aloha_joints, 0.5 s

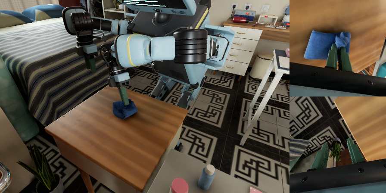R joints 139 44 -86 113 -76 98 -99, 471 -183 270, 0 0 -100, 17 99 0, 42. L joints 144 9 -106 99 96 -99 68, 490 68 201, 14 42 -90, 27 85 44, 5. Torso joints 254. Base. Camera 858 478 620, -63 -52 -58, -64 77 1
[2.507, 0.157, -1.847, 1.728, 1.670, -1.736, 1.195, 0.05, 2.424, 0.764, -1.496, 1.979, -1.332, 1.711, -1.734, 0.38, 0.254, 0.000, 0.000, 0.000]

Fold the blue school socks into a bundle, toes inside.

[2.479, 0.208, -1.793, 1.745, 1.687, -1.673, 1.177, 0.26, 2.424, 0.764, -1.496, 1.979, -1.332, 1.711, -1.734, 0.38, 0.254, 0.000, 0.000, 0.000]
